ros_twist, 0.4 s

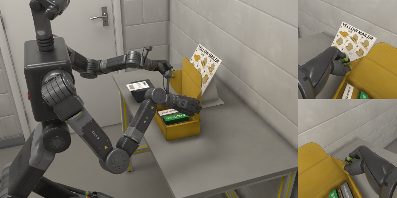R 580 -147 994, 61 55 -57, 67 -74 0, 0, tips 15 38 124, 21 52 125, 4 51 125, -12 52 121, -27 49 109. L 587 151 993, 58 -57 -57, -71 -71 -1, 0, tips 15 -39 124, 22 -53 126, 4 -52 124, -12 -52 121, -27 -50 110. Base. Camera 24 -1335 1802, 24 82 -51, 96 -29 -3

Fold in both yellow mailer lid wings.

right_twist: {linear: {x: -0.026, y: 0.026, z: -0.008}, angular: {x: 0.08, y: -0.08, z: -0.37}}
right_gripper: {position: 0.000}
right_thumb: {thumb_x: 0.000, thumb_y: 0.000, thumb_z: 0.000}
right_index: {index_x: 0.000, index_y: 0.000, index_z: 0.000}
right_middle: {middle_x: 0.000, middle_y: 0.000, middle_z: 0.000}
right_ring: {ring_x: 0.000, ring_y: 0.000, ring_z: 0.000}
right_little: {little_x: 0.000, little_y: 0.000, little_z: 0.000}
left_twist: {linear: {x: -0.031, y: -0.022, z: -0.002}, angular: {x: -0.07, y: -0.08, z: 0.38}}
left_gripper: {position: 0.000}
left_thumb: {thumb_x: 0.000, thumb_y: 0.000, thumb_z: 0.000}
left_index: {index_x: 0.000, index_y: 0.000, index_z: 0.000}
left_middle: {middle_x: 0.000, middle_y: 0.000, middle_z: 0.000}
left_ring: {ring_x: 0.000, ring_y: 0.000, ring_z: 0.000}
left_little: {little_x: 0.000, little_y: 0.000, little_z: 0.000}
cmd_vel: {linear: {x: 0.000, y: 0.000}, angular: {z: 0.000}}
